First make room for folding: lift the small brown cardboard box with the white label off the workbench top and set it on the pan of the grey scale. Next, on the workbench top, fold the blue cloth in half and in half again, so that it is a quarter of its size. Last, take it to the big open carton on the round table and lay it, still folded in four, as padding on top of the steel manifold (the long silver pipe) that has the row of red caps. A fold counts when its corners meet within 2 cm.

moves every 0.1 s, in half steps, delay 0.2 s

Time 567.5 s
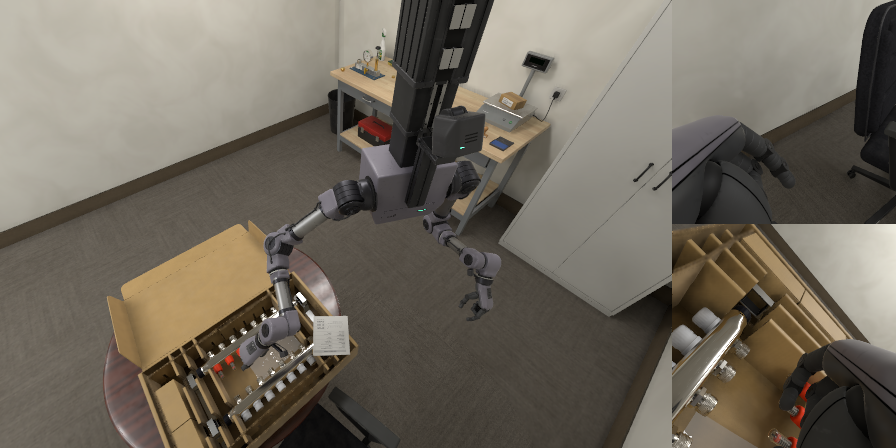C549 R429795342493598521417506444017t516524608i523569610m505544574r489540566l473537559e449732428 L636783380451586486464494593025t515481624i523426626m505456574r489460566l473462559e623762483

R502542500e498542502 L500542500e500544500
R500542500e498542500 L500542500e500544500
R500538500e494536500 L500536500e500544498
R500526500e490526500 L500524500e502540496
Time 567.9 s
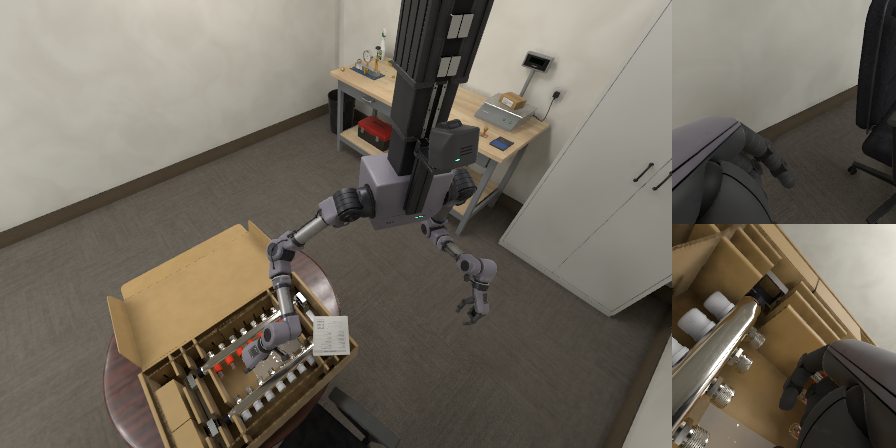C549 R429805342493598520417505444017t516524608i523569610m505544574r489540566l473537559e449742428 L636792380451586486464494593025t515481624i523426626m505456574r489460566l473462559e623771483

L500508500
hold
hold
hold
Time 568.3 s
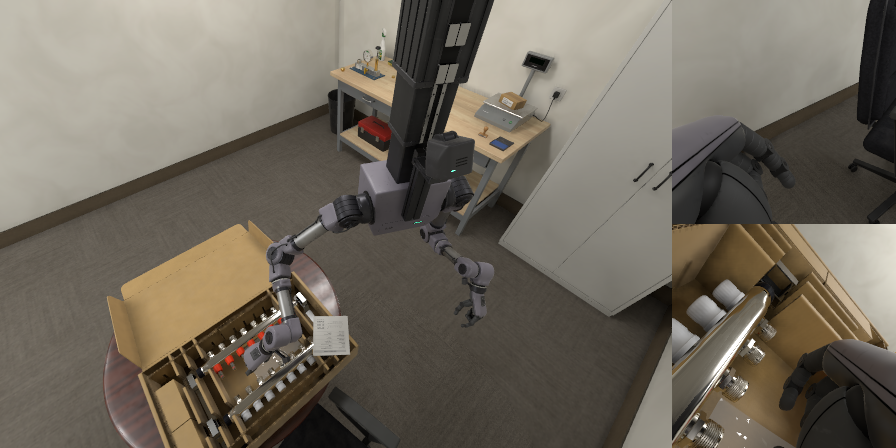C549 R429810342492598520417505444017t516524608i523569610m505544574r489540566l473537559e448747428 L636797380451586486464494593025t515481624i523426626m505456574r489460566l473462559e623778483

hold
R498526502
R496548504498498500500
R500558504
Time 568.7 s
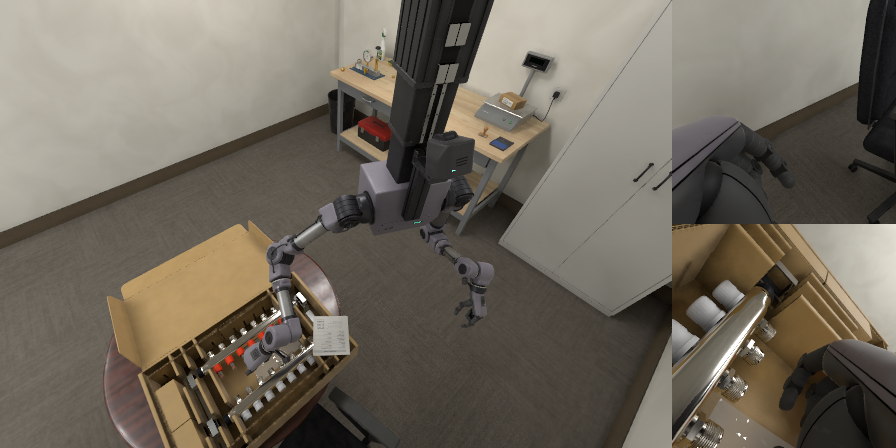C549 R429810342492598521417505444017t516524608i523569610m505544574r489540566l473537559e448747428 L636797380451586486464494593025t515481624i523426626m505456574r489460566l473462559e623778483

R502552502
R502540498500500500500
R502528498
R500514498
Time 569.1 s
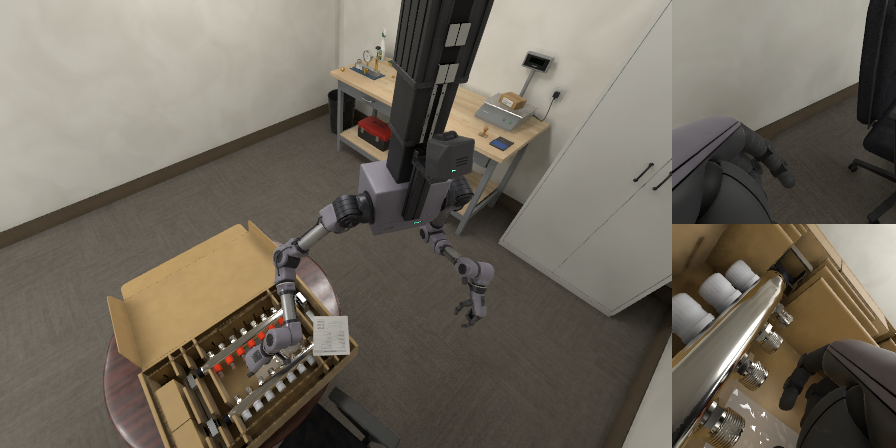C549 R428820342493598520418505443017t516524608i523569610m505544574r489540566l473537559e454754428 L636797380452586486464494593025t515481624i523426626m505456574r489460566l473462559e623778483

R500506500
hold
hold
R500502500
R500504500
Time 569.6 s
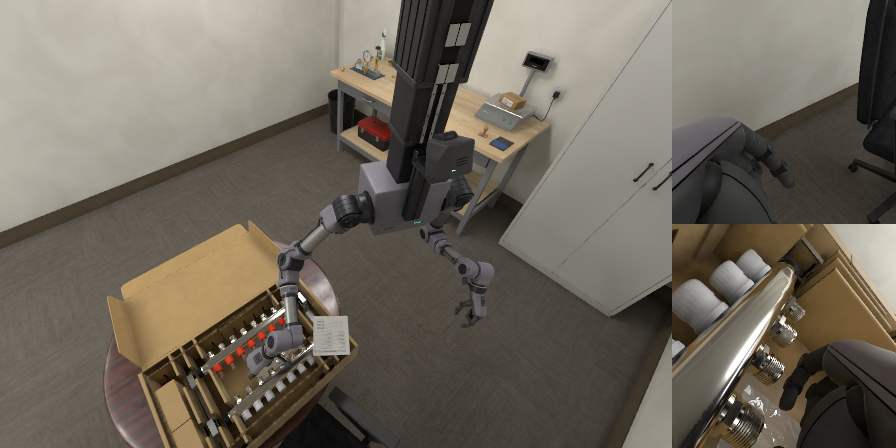C549 R429824342493598520418505443017t516524608i523569610m505544574r489540566l473537559e457757427 L636797380451586486464494593025t515481624i523426626m505456574r489460566l473462559e623778483

R500508500
R500508500
R500508500
R502508498
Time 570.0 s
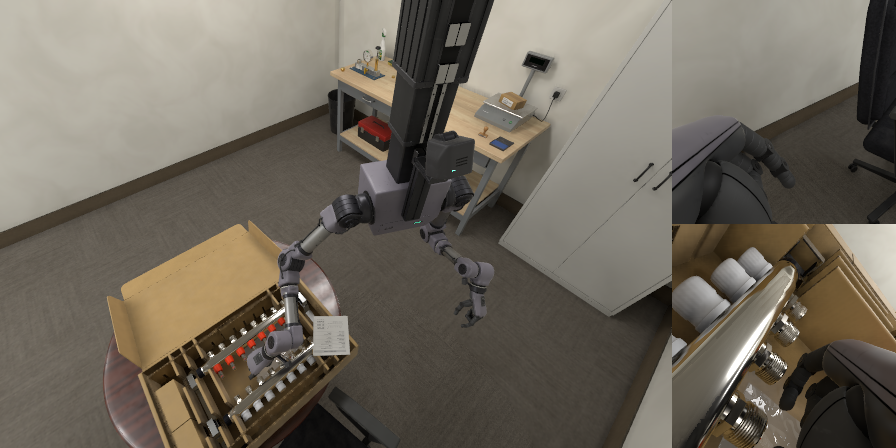C549 R429825342493598520418505443017t516524608i523569610m505544574r489540566l473537559e458758427 L636797380451586486464494593025t515481624i523426626m505456574r489460566l473462559e623778483

R502508500
R500506500
R498506500
R500508500
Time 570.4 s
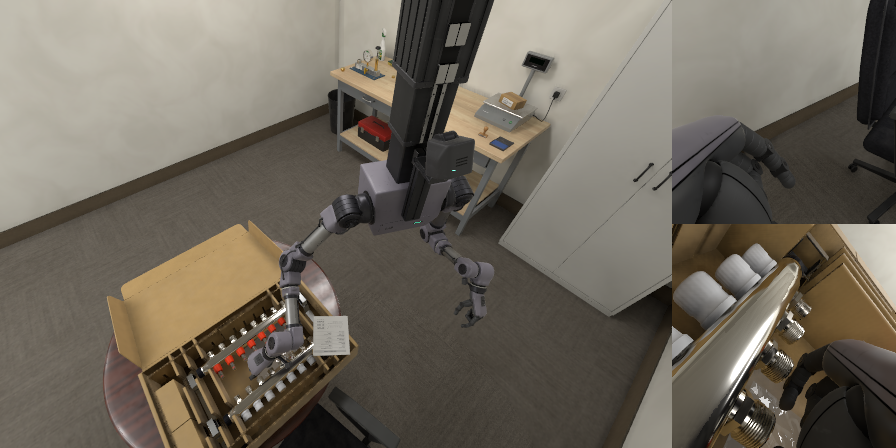C549 R429826342493598520418505443017t516524608i523569610m505544574r489540566l473537559e459759427 L636797380452586486464494593025t515481624i523426626m505456574r489460566l473462559e623778483

R500508500
R500508500
R500506500
R500508500
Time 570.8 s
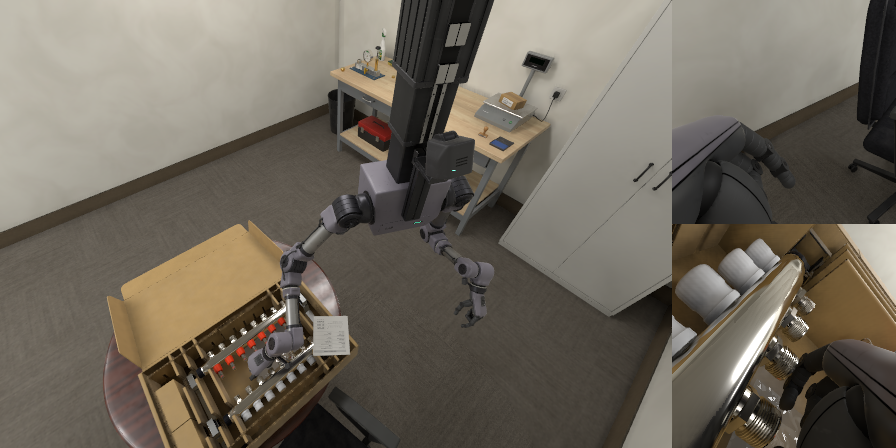C549 R429828342493598520418505443017t516524608i523569610m505544574r489540566l473537559e460759426 L636797380452586486464494593025t515481624i523426626m505456574r489460566l473462559e623778483

R500508500
R500508500
R502506500
R500508500
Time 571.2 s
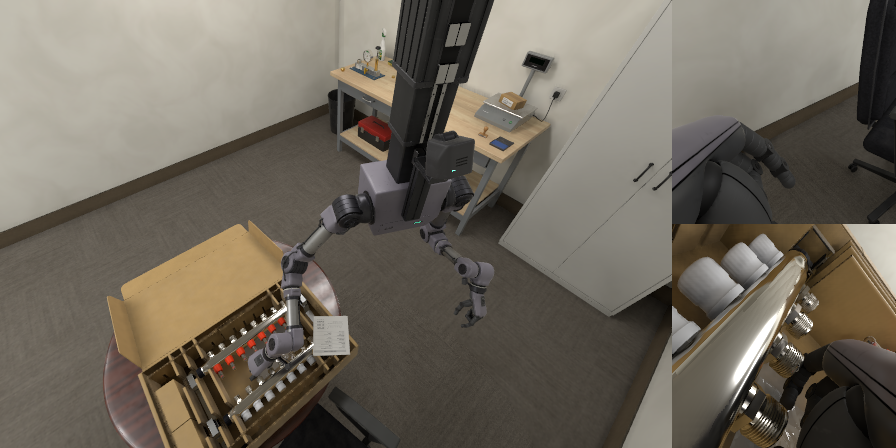C549 R429829342493598520418505443017t516524608i523569610m505544574r489540566l473537559e461760426 L636797380451586486464494593025t515481624i523426626m505456574r489460566l473462559e623778483

R500506500
hold
hold
hold
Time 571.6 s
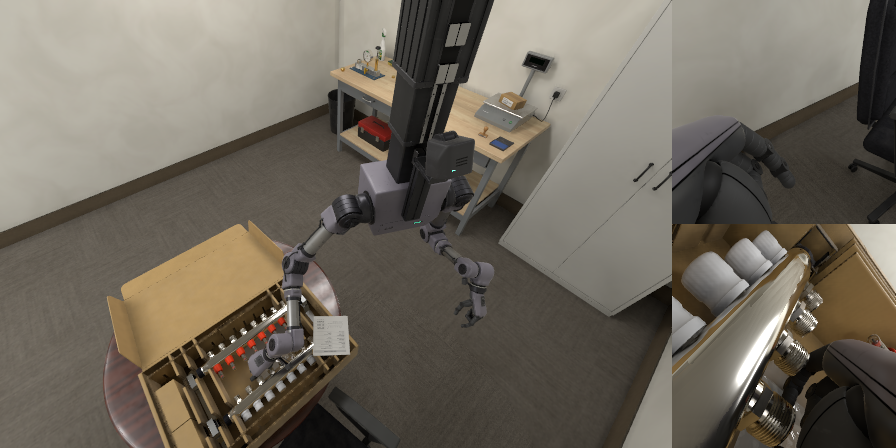C549 R429830342493598520418505443017t516524608i523568610m505544574r489540566l473537559e462761426 L636797380451586486464494593025t515481624i523426626m505456574r489460566l473462559e623778483

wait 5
R500502500
hold
hold
R500502502
hold
hold
hold
R502502504504502504500
R502502506508504506500
R504502506510502506500
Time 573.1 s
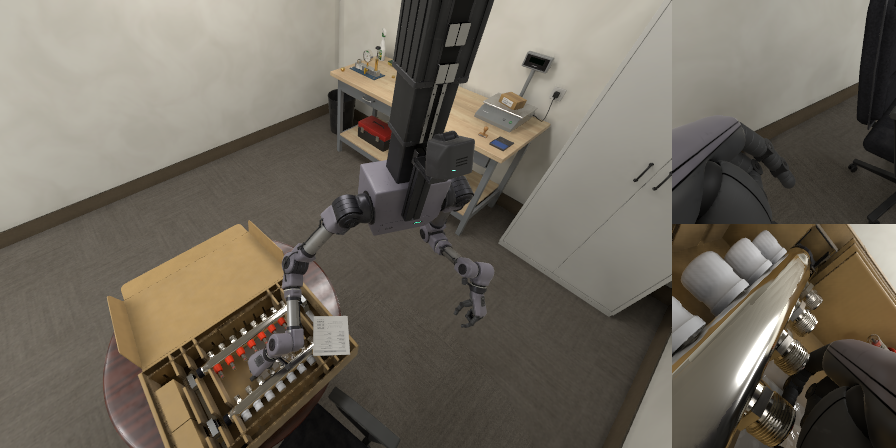C549 R429830342492598520418505443017t516524608i523568609m505544574r489540566l473537559e462761426 L636797380451586486464494593025t515481624i523426626m505456574r489460566l473462559e623778483

R504502508510502504500
R504502508510502504500i500501501
R504502508508502506500
R502502508508502506500
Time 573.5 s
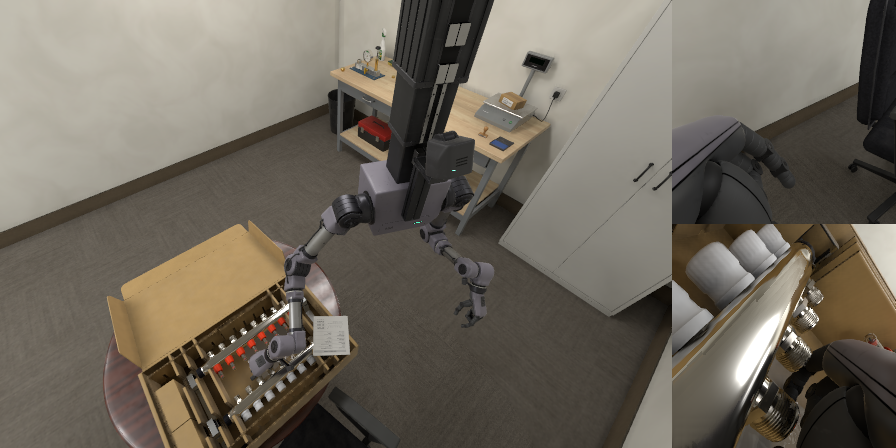C549 R429830343489596525417505445017t516524608i523568609m505544574r489540566l473537559e464762424 L636797380451586486464494593025t515481624i523426626m505456574r489460566l473462559e623778483

R502504508508502506500
R502504506
R504504504504500500500
hold
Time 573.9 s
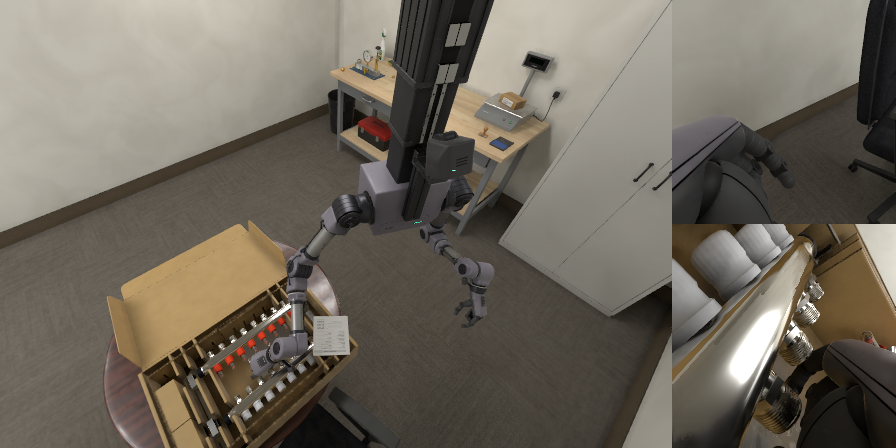C549 R429830344486594530416505446017t516524608i523569610m505544574r489540566l473537559e467764423 L636797380451586486464494593025t515481624i523426626m505456574r489460566l473462559e623778483

hold
hold
R502500504i500499500
R500498502498500498500
R498496494492498494500
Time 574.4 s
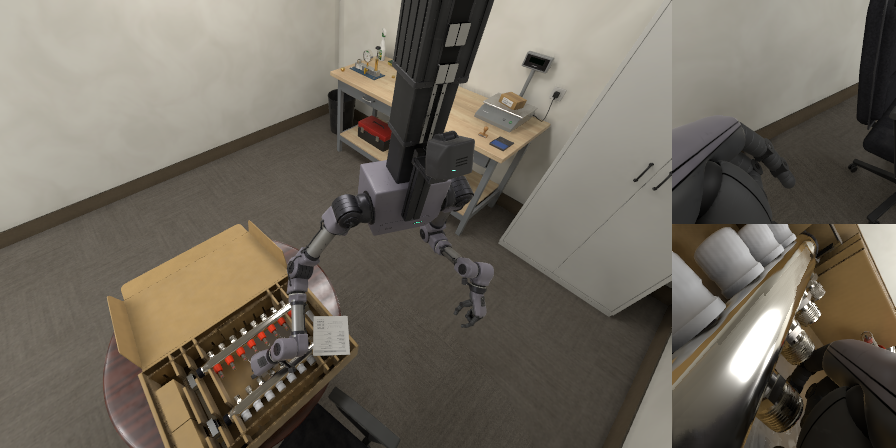C549 R429830344485594532416505446018t516524608i523569610m505544574r489540566l473537559e467764422 L636797380451586486464494593025t515481624i523426626m505456574r489460566l473462559e623778483

R492494484486496490500
R488494478484496488500
R486496478486496490500
R488500480
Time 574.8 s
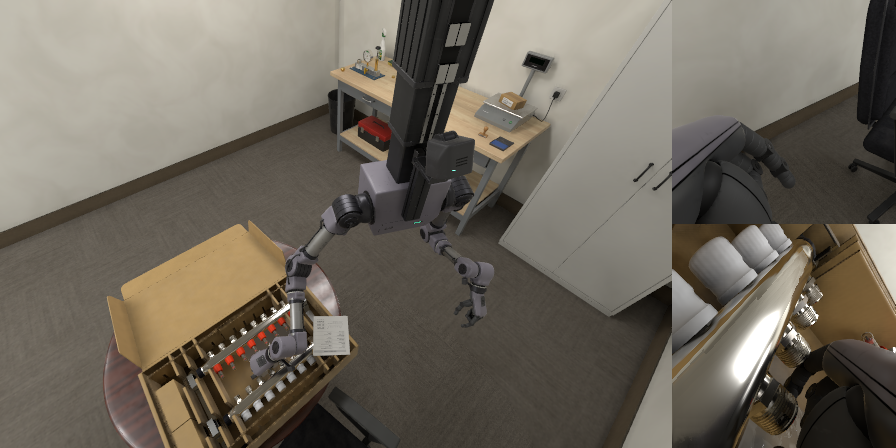C549 R429829343488596527417505445017t516524608i523568610m505544574r489540566l473537559e464762424 L636797380451586486464494593025t515481624i523426626m505456574r489460566l473462559e623778483

R488502486496500498500
R494504492
R498504498
R500504500
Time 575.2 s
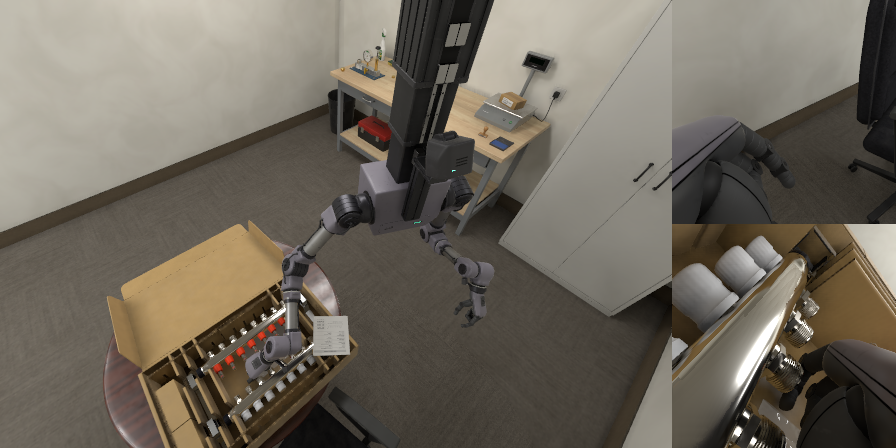C549 R426829339493598521418506443017t516524608i523568610m505544574r489540566l473537559e462760423 L636797380451586486464494593025t515481624i523426626m505456574r489460566l473462559e623778483

hold
hold
hold
hold
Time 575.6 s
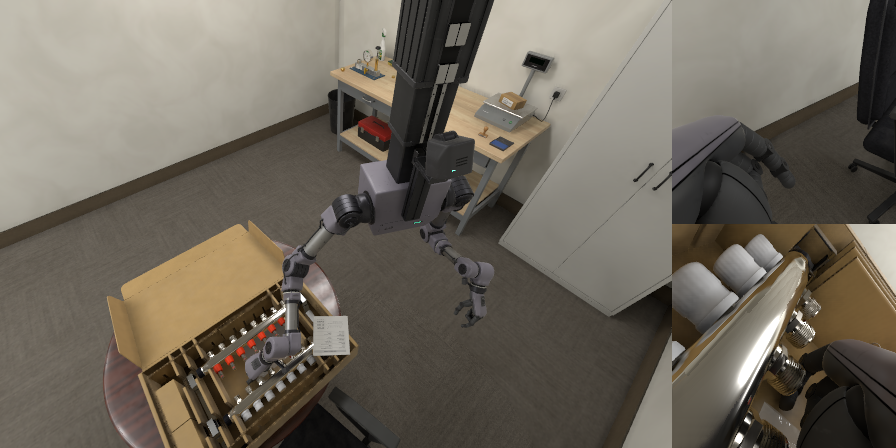C549 R426830339493598520418505444017t516524608i523568610m505544574r489540566l473537559e463761422 L636797380451586486464494593025t515481624i523426626m505456574r489460566l473462559e623778483

hold
hold
R502500500
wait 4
R498498498
R496498498
R496500498
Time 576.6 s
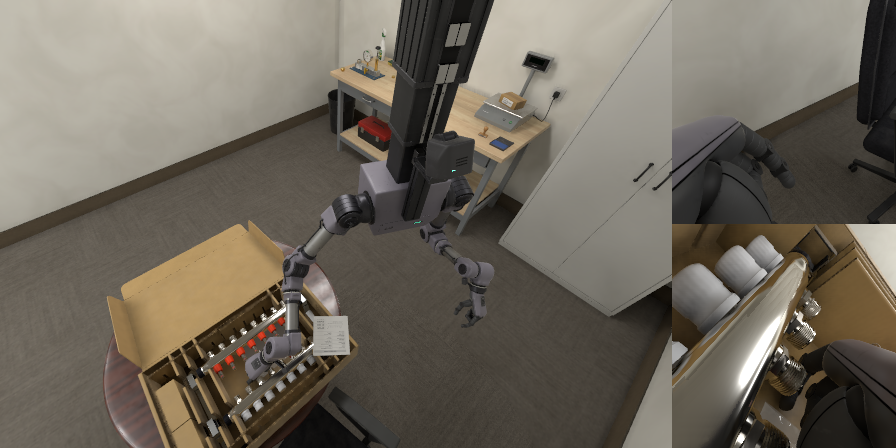C549 R426830339493598520418505444017t516524608i523568610m505544574r489540566l473537559e463761422 L636797380451586486464494593025t515481624i523426626m505456574r489460566l473462559e623778483

hold
R500502500
R500502500
R500504500
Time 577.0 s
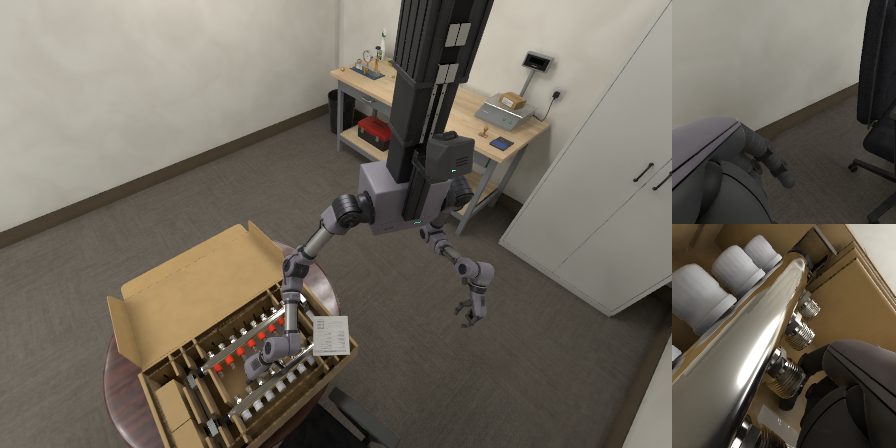C549 R425830338493598520418505444017t516524608i523568610m505544574r489540566l473537559e463761422 L636797380451586486464494593025t515481624i523426626m505456574r489460566l473462559e623778483

hold
R500502500
R500502500
hold
R500504500
hold
